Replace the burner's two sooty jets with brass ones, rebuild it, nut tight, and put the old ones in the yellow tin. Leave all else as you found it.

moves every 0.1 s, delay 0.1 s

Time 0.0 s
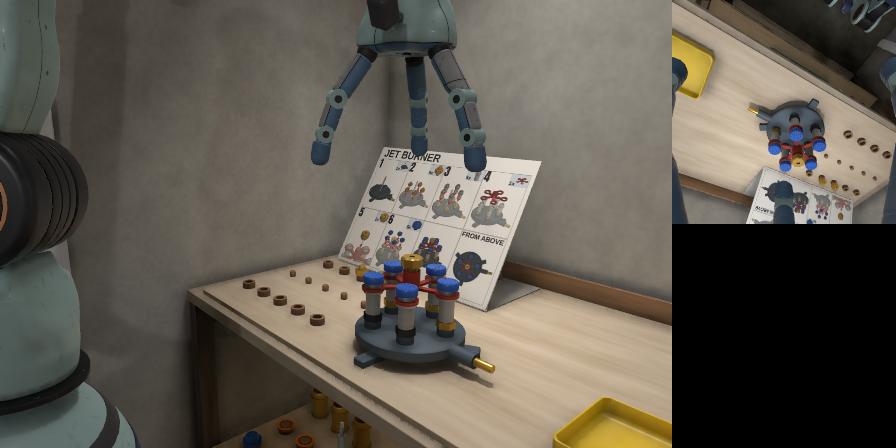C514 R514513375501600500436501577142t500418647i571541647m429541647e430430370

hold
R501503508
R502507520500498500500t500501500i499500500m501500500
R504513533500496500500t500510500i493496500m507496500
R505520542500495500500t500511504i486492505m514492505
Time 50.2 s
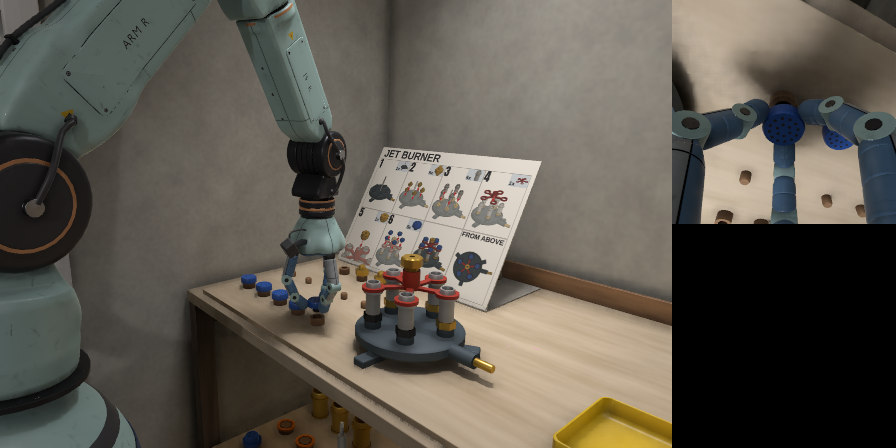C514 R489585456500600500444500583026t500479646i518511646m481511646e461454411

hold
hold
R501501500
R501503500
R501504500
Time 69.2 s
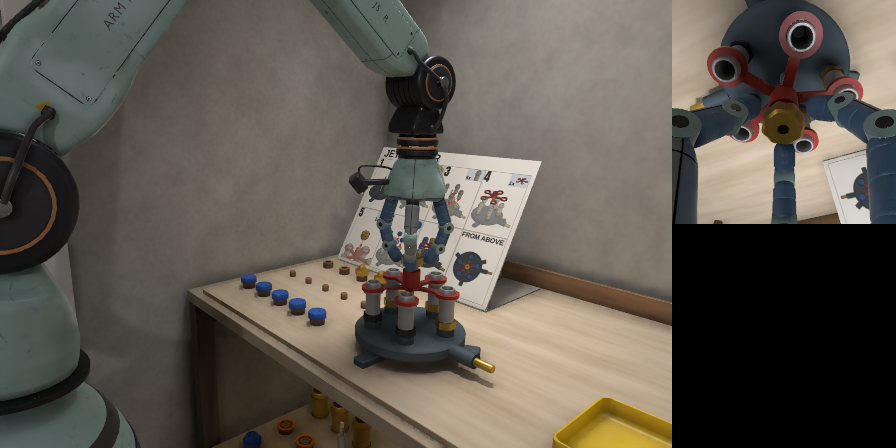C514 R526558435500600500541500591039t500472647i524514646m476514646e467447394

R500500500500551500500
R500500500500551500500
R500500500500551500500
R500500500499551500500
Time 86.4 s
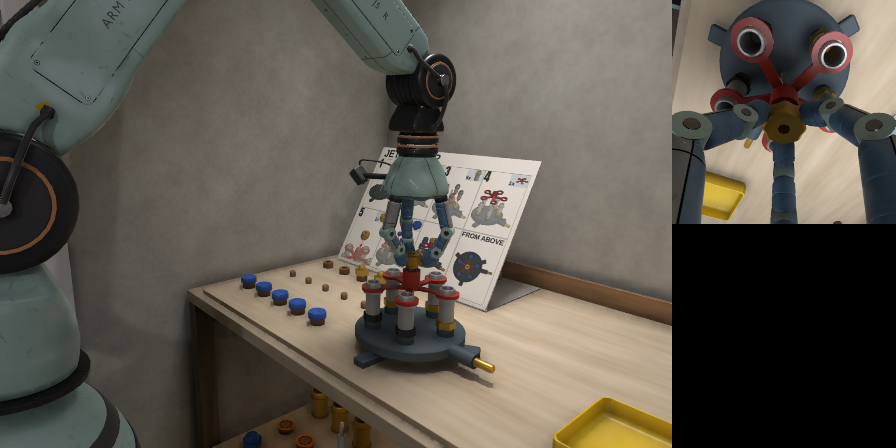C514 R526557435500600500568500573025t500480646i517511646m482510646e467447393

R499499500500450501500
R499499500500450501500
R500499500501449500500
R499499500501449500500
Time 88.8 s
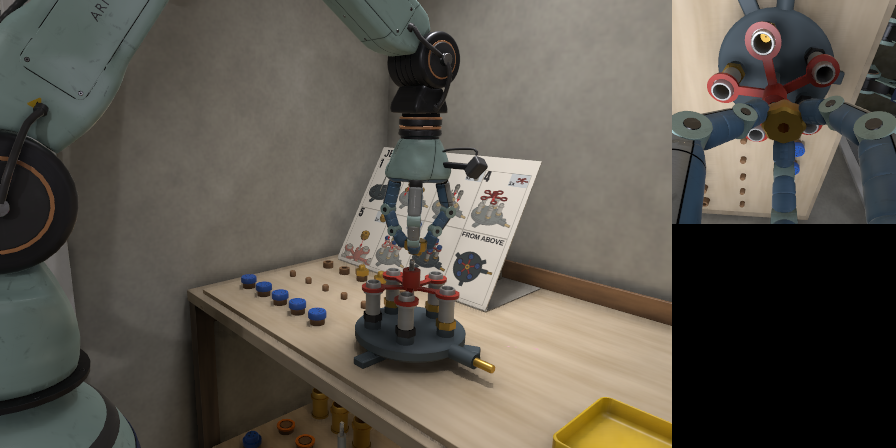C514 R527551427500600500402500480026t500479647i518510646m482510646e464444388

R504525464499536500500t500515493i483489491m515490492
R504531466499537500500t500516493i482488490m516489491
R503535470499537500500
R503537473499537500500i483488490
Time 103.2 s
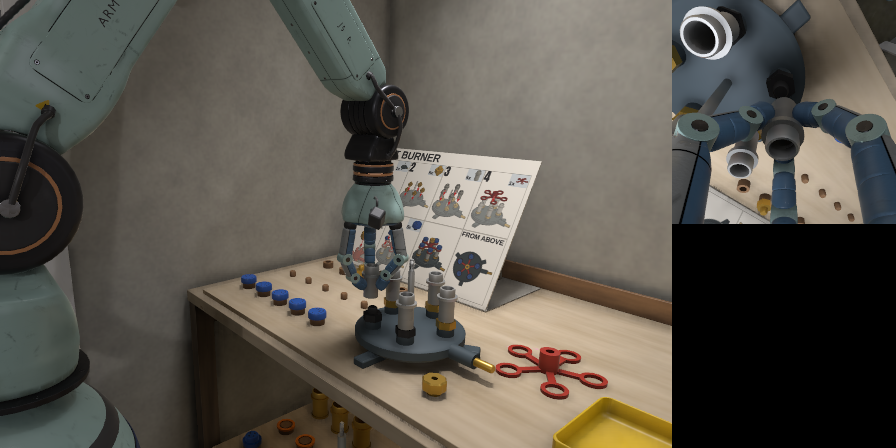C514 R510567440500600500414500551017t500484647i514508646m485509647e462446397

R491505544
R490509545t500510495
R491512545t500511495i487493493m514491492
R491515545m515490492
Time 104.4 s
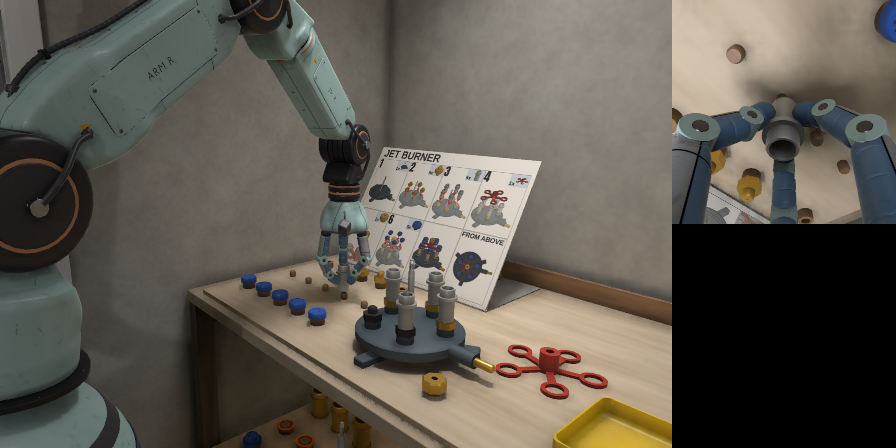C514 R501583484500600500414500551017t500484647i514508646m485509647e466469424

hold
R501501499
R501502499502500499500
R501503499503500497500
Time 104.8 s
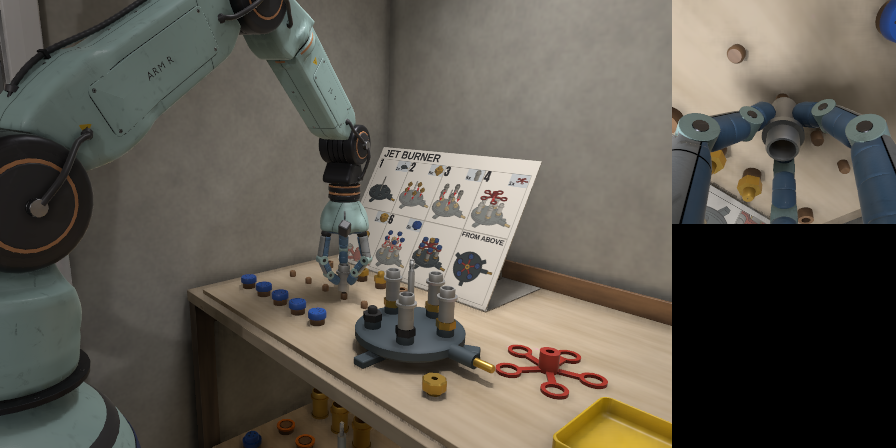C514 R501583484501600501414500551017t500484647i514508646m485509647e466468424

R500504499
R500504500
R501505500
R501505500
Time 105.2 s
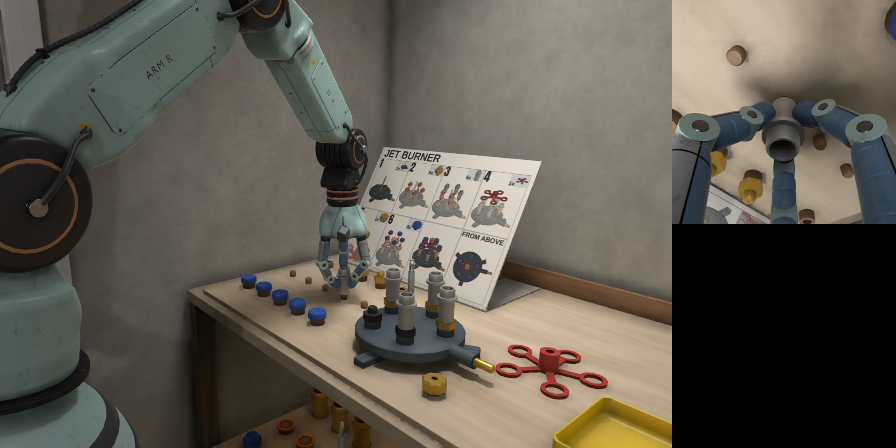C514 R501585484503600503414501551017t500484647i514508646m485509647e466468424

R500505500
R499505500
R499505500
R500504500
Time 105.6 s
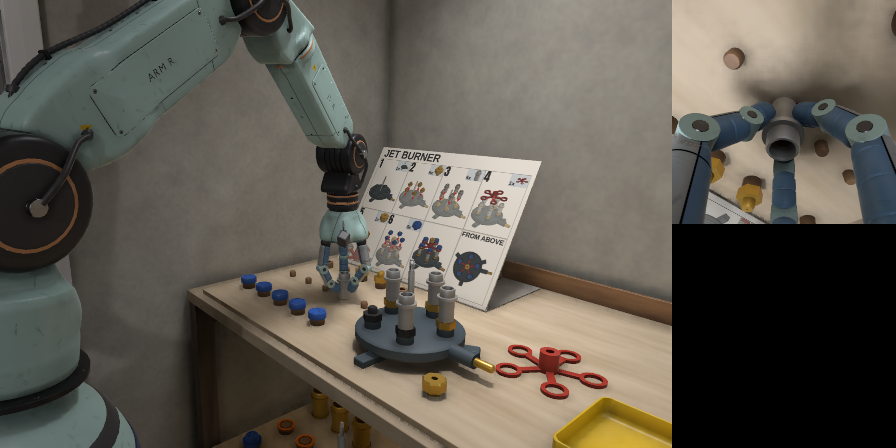C514 R501587484503600503414501551017t500484647i514508646m485509647e466470424

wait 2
Rt500508496i490496495m510493494
Rt500502499i497499499m503498499
R500499500t500499500i501501500m499501500
R500497500t500497500i503501500m497502500
R500493500t500495500i505502500m496502500
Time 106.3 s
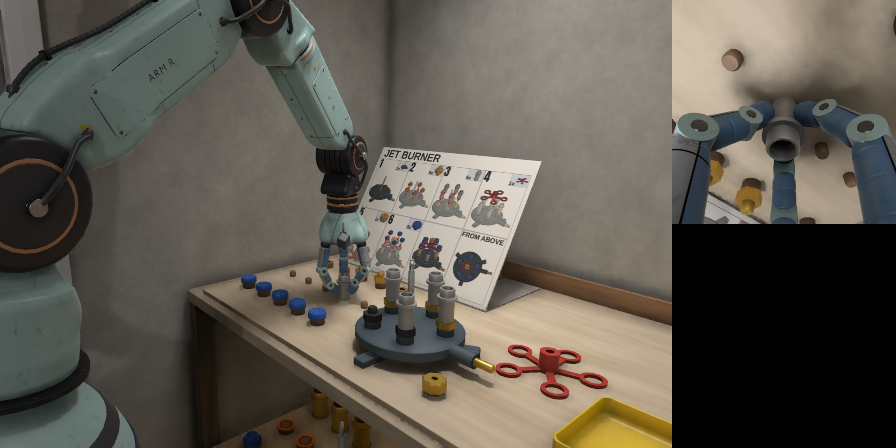C514 R501587484503600503414501551020t500482647i515509647m484510647e466469424

R500488500t500488500i510505500m490505499
R500484500t500491500i508504500m493504499
R501481499i505503500
R503476492500499500500
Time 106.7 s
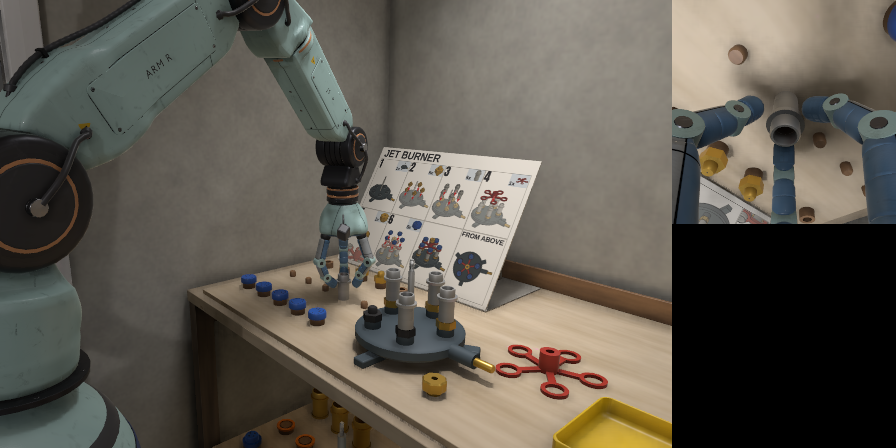C514 R501581484503600503414501551039t500472647i523513646m476514646e465466422

R505472484500498501500
R508468475500498501500
R511467468499497501500
R512470463499496500500t500501500
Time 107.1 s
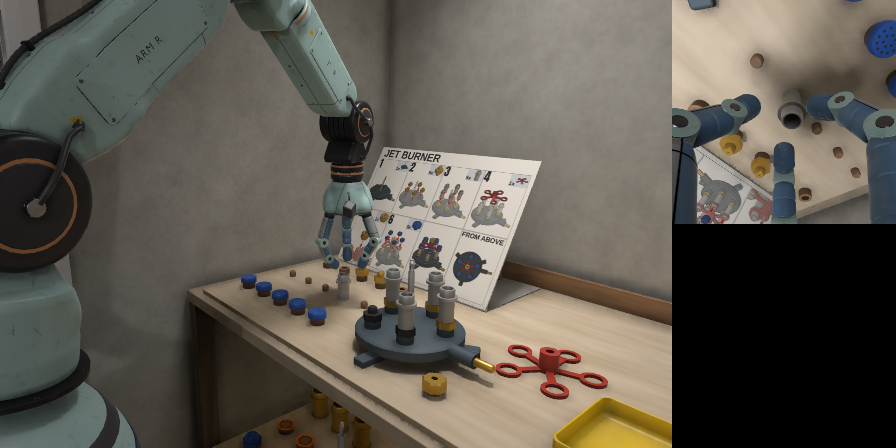C514 R504569476502600503413500549041t500471647i524514647m475514646e463456412

R513473460499496500500
R514476458498496501500
R514480457498496501500
R515484456499496501500
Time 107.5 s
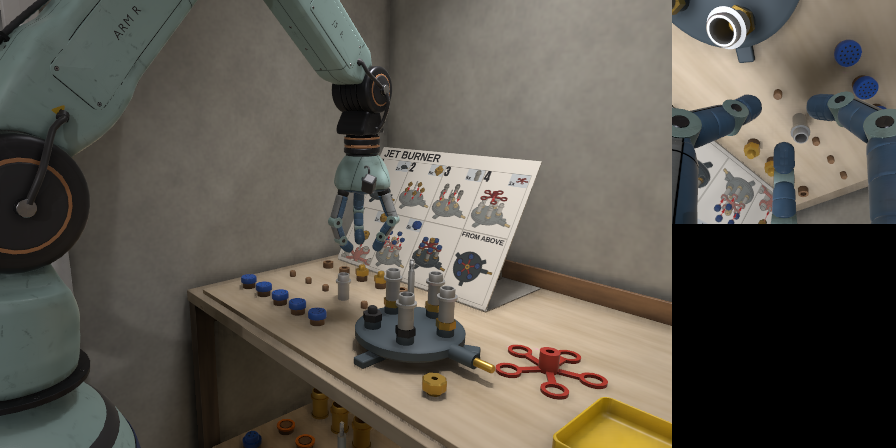C514 R510557458501600502410500543040t500472647i524514647m475514646e461447400

R515488455499496501500
R515494454499496500500
R515500454499497500500
R514509456498497501500
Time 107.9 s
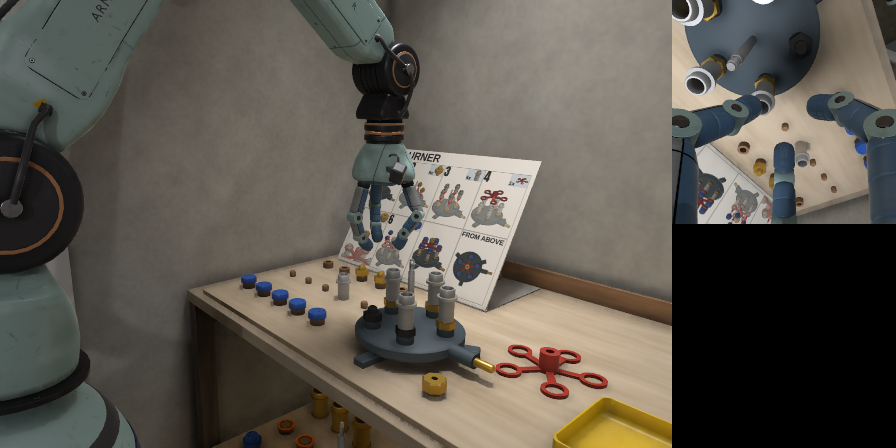C514 R517553438501600502407500537040t500472647i524514647m475514646e460443391

R513518459498496501500
R510523469499497500500
R507521481
R503513490499499500500
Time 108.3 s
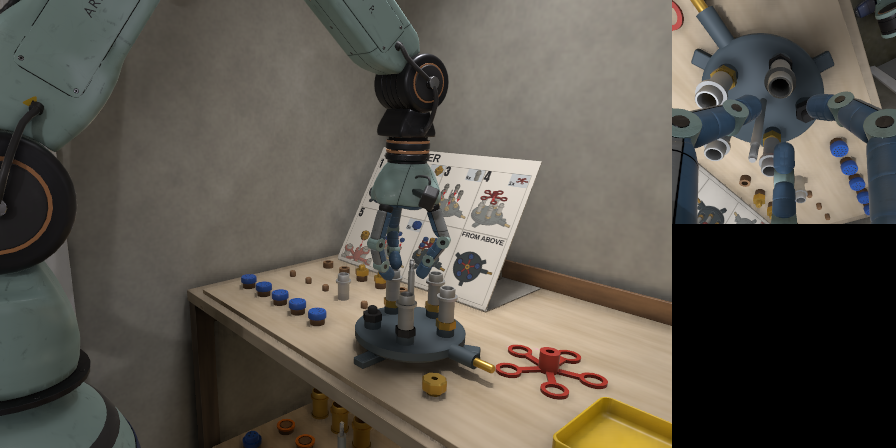C514 R522561422500600501406499533040t500472647i524514647m475514646e464444388

hold
hold
hold
R500506500
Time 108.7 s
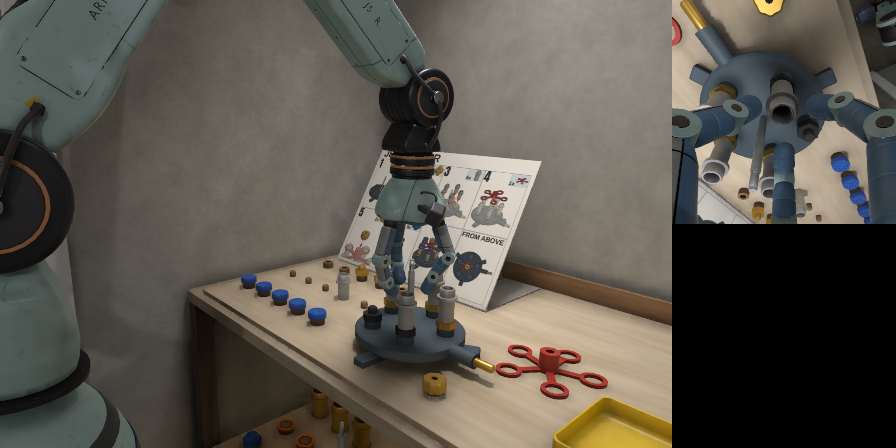C514 R522563421500600500406500533040t500472647i524514647m475514646e465444388

R500513500
R500517500
R500517500t500501500
R500515500t500504499i495497499m504497499
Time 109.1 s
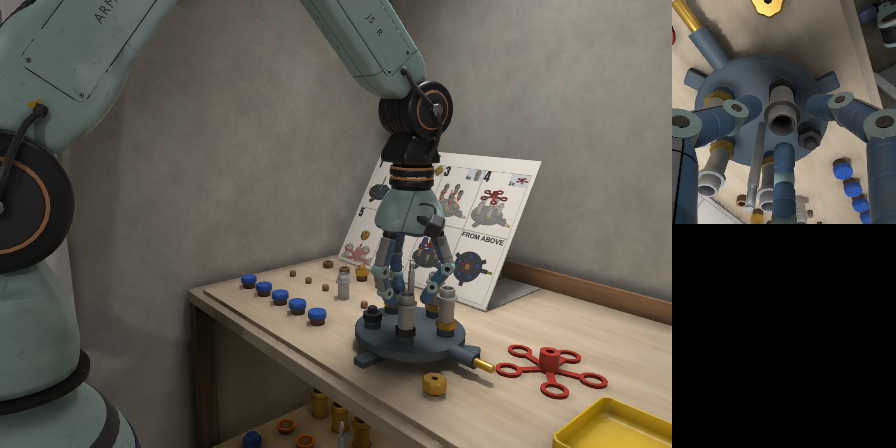C514 R523569421499600500406500533040t500473647i524514647m475514646e468447390

R500513500t500501500i498499500m502499500
R500508500t500504499i495497499m505497499
Rt500499500i501501500m500500501
hold
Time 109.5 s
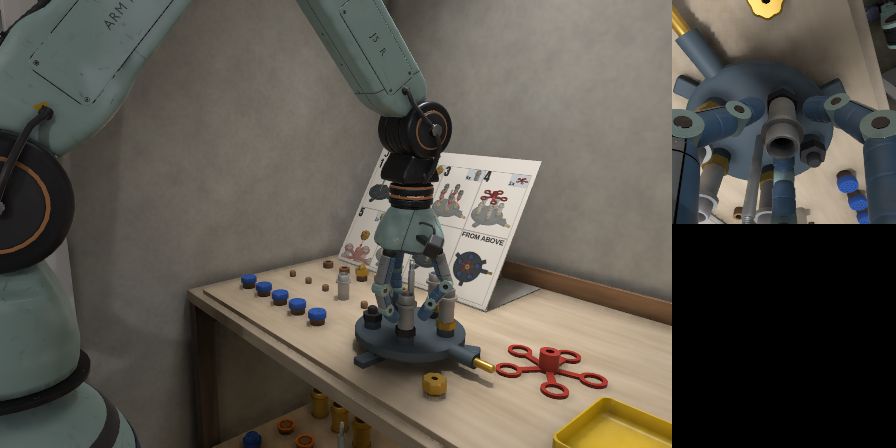C514 R523574421499600500406500533032t500476646i521512646m479512646e470449391

Rt500504501i497498501m503498501
Rt500504500i497498500
Rt500505500i496498500m505497500
Rt500505500i495498500m505497500
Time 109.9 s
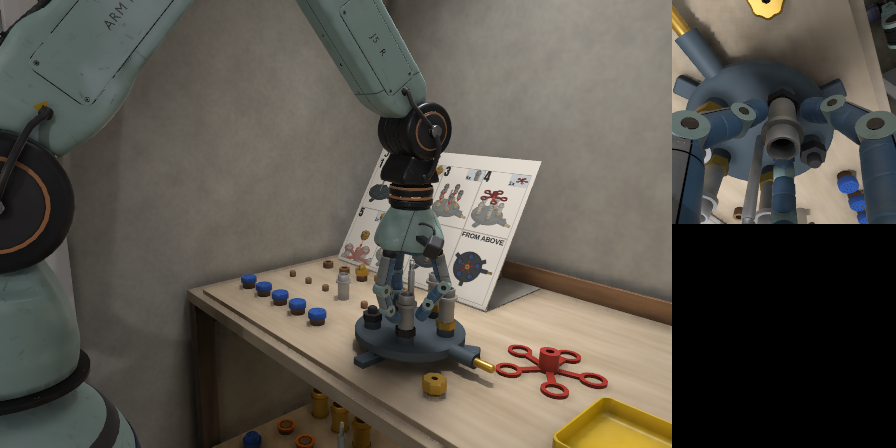C514 R523573421500600500406500533027t500479647i519511646m481511647e470449391

Rt500505500i496498500m505497500
Rt500505500i496497500m505497500
Rt500500499i496497500m501499500
Rt500500499i498499500
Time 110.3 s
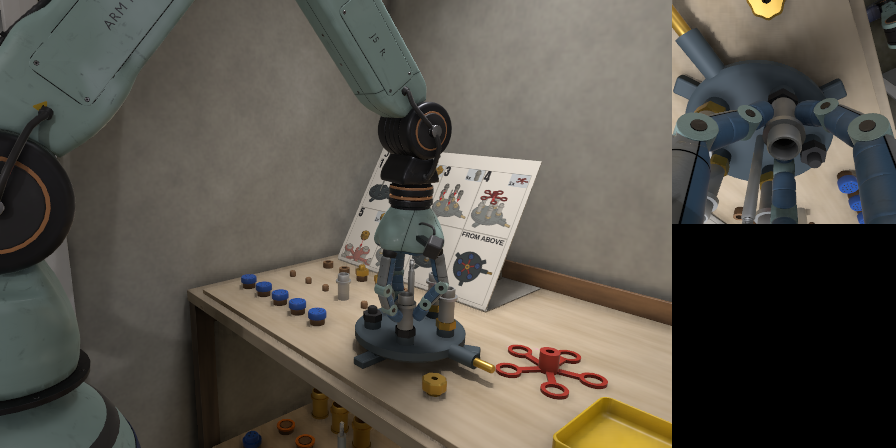C514 R523573421500600500406500533019t500482647i515509647m485509648e470449391

Rt500506497i495497497m507495496
Rt500511496i491495494m513493493
Ri491495495
R500498500t500509497
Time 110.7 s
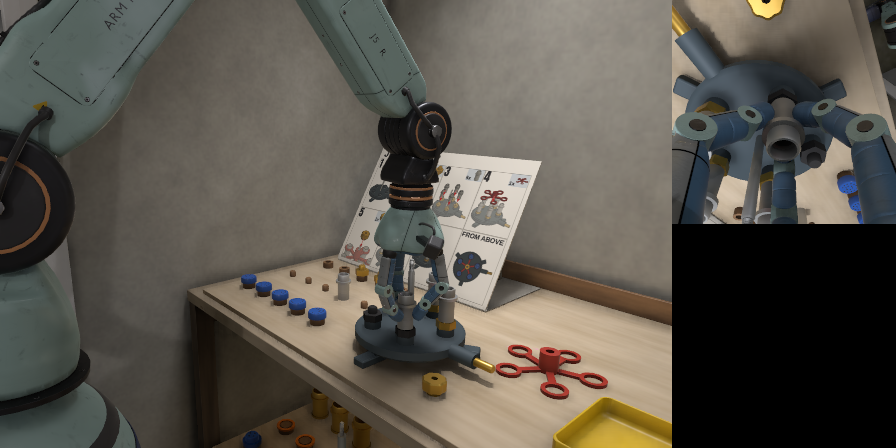C514 R523573421500600500406500533017t500484646i514508646m486509647e470449391

R500491500t500508497m511492494
R500481501
R499471505
R497465512500501500500
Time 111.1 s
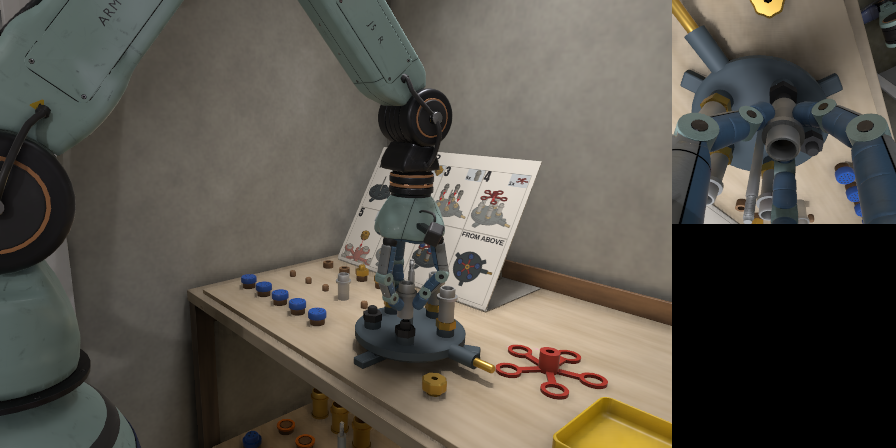C514 R522566421500600500406500533017t500483647i514508646m486509647e466445389

R495466525500502500500
R492470537
R490484546500501500500t500510496i489495495m513490493
R489499550500502500500t500511495i488494494m514489492
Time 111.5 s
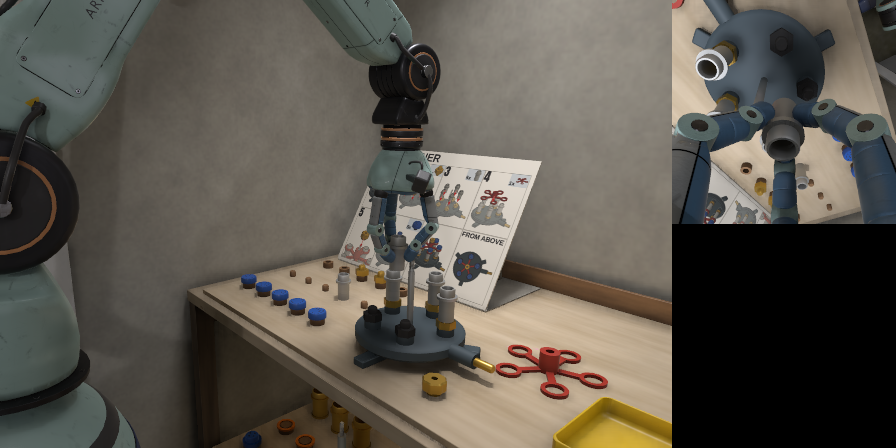C514 R519554436500600500406500535017t500483647i514508646m486509647e461444392

R489513549i487493493
R489521547500502500500t500512494
R490528544501502500500
R491534541501502500500i488494494
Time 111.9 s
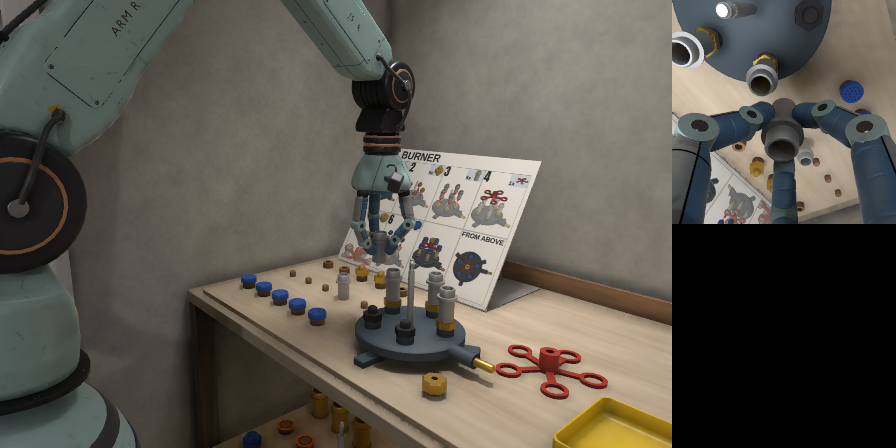C514 R514562457500600499407500538016t500484647i513508646m485509647e465452404

R492538537501502500500
R492540532
R494536524501501500500
R497530517
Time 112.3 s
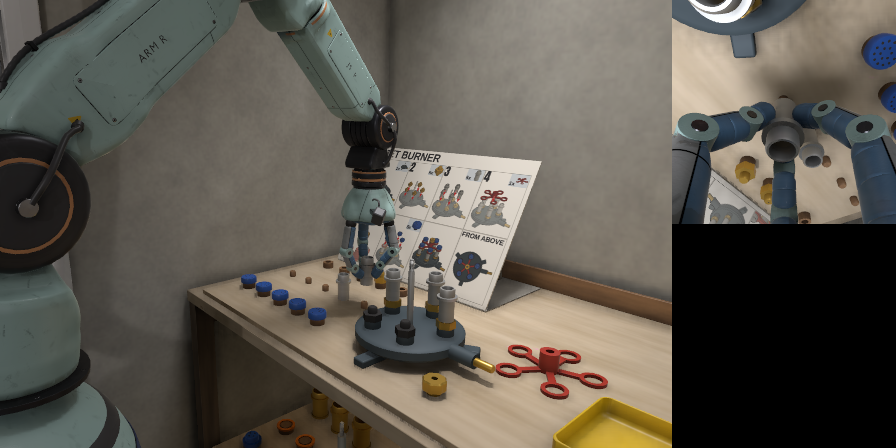C514 R510578471500600499408500540016t500484646i513508646m485509647e469463416

R499518509
hold
Rt500509496i491494495m513490493
Rt500508496i493495496m510491494
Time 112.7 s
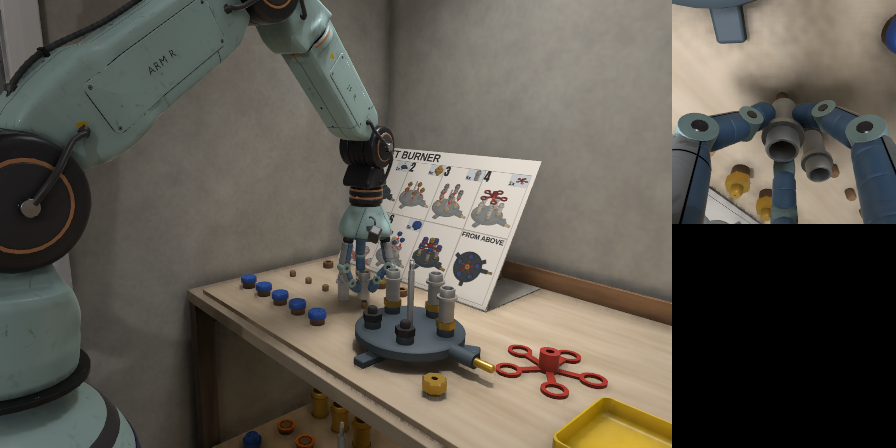C514 R510583473500600500408500540016t500484647i513508646m485509647e470466419

Rm511491494
R500501499502500499500
R500503497504501498500
R500504497503501498500
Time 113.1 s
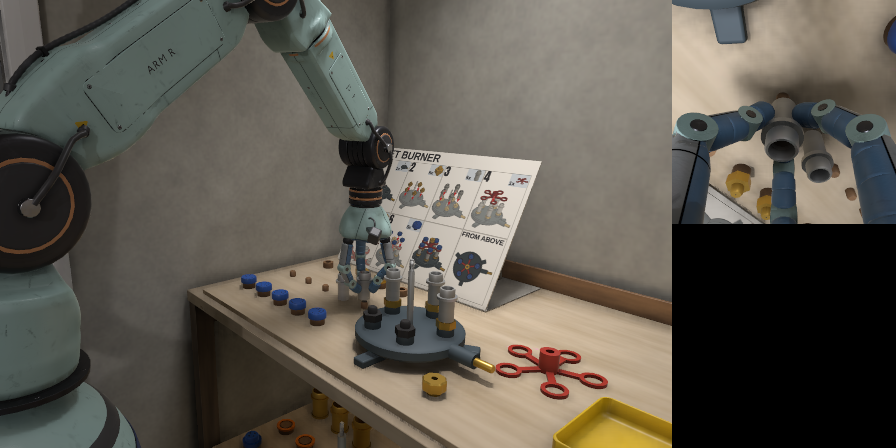C514 R510583473501600503409500541017t500483647i513508646m485508647e470465418

R500504499501500499500
R500505501
R500505501
R500505500
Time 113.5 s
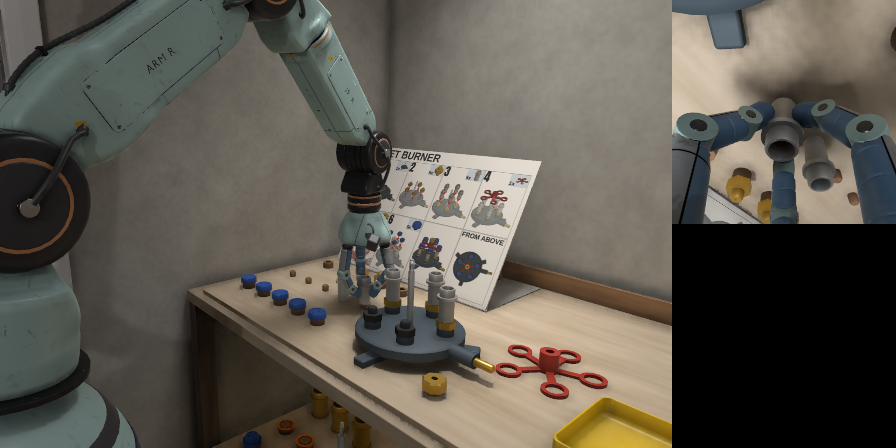C514 R510585473502600504409500541017t500483647i513508646m485508647e470466418

R500505500
R500505500
R500505500
hold
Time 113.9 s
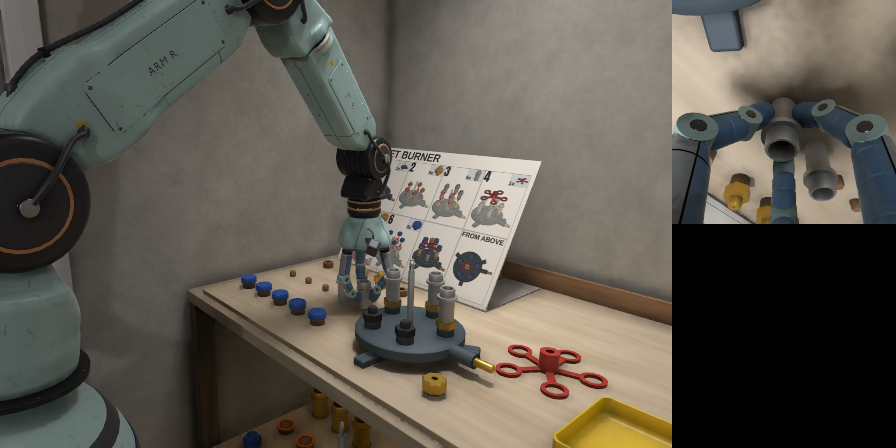C514 R510588473502600504409500541017t500483647i513508646m485508647e471467419

hold
Rt500507497i494497497m509493495
R500500500t500502499i498499499m503498498
R500499500t500499500i501500500m499501500
R500497500t500497500i503501500m497501500
R500492500t500495500i504502500m496502500
R500487500t500489499i509506500m490505499
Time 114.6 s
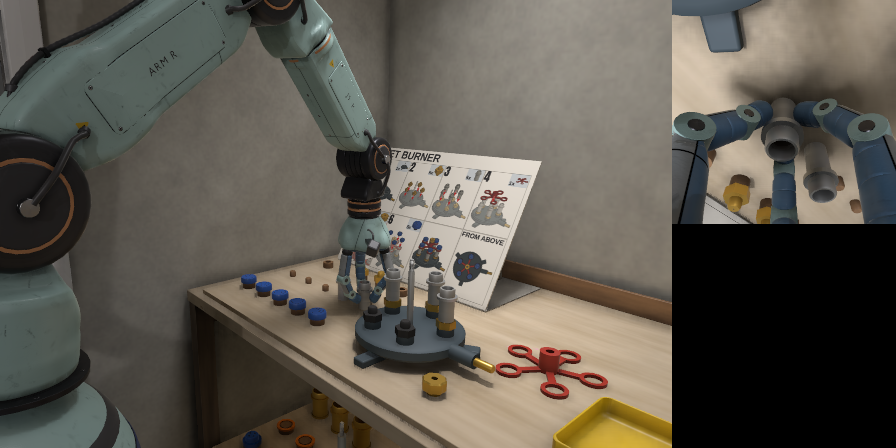C514 R510587473502600504409500541022t500481647i515509646m483510647e470466418

R500484500t500492500i508505501m493504500
R500482499m496503500
R500477493500501500500m499501500
R501471485500502500500
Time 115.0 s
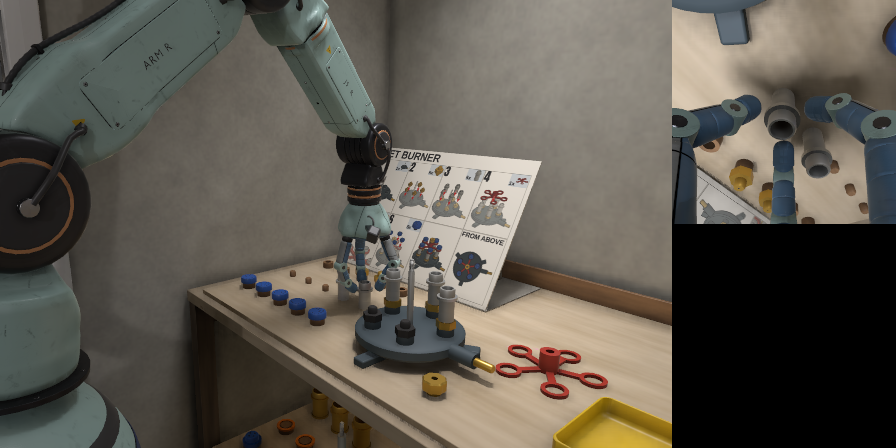C514 R510579472502600504409500541039t500472647i523514647m476514647e468461415

R501468475499503501500
R501468467499504501500t500501500
R501472461498504501500
R501476458498504501500
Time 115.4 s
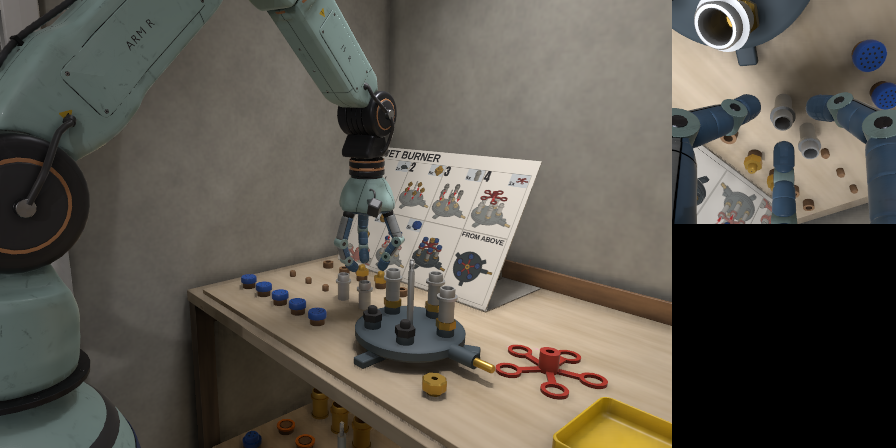C514 R511566460502600503411500545040t500472647i524514647m476514647e463450404

R501485456499504501500
R501495454499504501500
R501512460498504501500
R501527469498504501500
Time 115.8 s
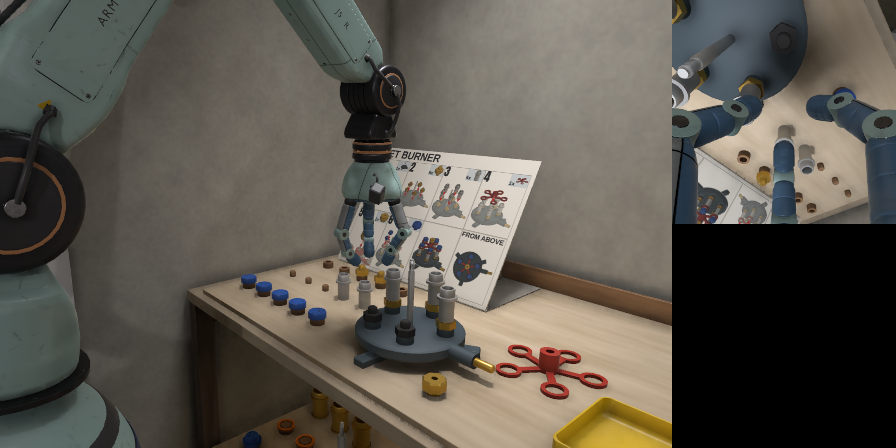C514 R511561441501600502414500551039t500473647i524514647m476514647e461444394

R501532483498503501500
R500528493499502500500
R500516497499501500500
R500505499
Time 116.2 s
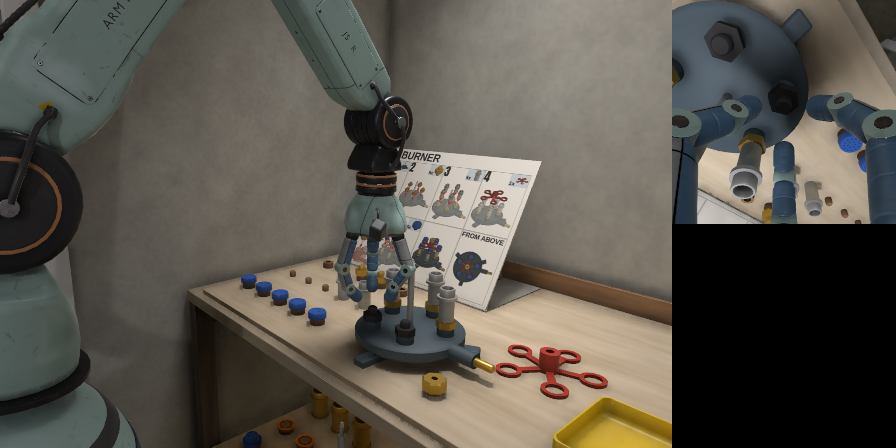C514 R512574434500600500416500554039t500473647i524514647m476514647e466448396

hold
hold
R499507500
R499514500t500501500i499499500m501499500
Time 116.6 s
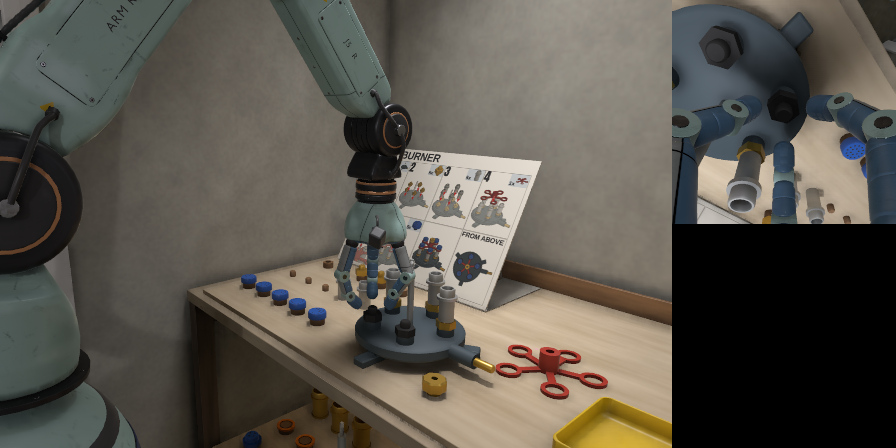C514 R511575434500600500416500554039t500473647i524514647m476514647e466449397

R500516500t500504499i494496498m506497498
R500514500t500501500i499499500m501499500
R500509500t500504499i495497498m506497498
Rt500500501i502501501m499500501
